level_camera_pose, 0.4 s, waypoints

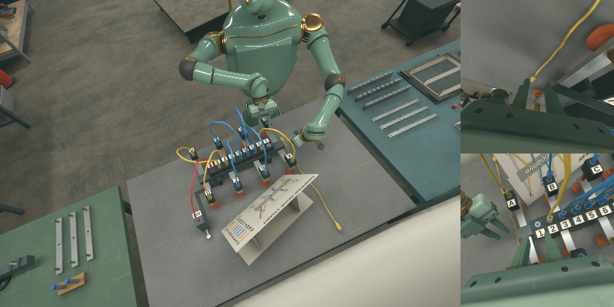R 54 877 619, 14 86 -49, -96 0 -26, 30. L 198 990 601, -28 90 34, -78 -1 -63, 30. Base. Camera 1087, -11 87 48, 99 13 0
R514719405514586451404500474030 L549748400472590534422499437030 B500500500

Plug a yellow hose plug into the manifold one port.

R514718405516589456406500466030 L550746402454575548427500431030
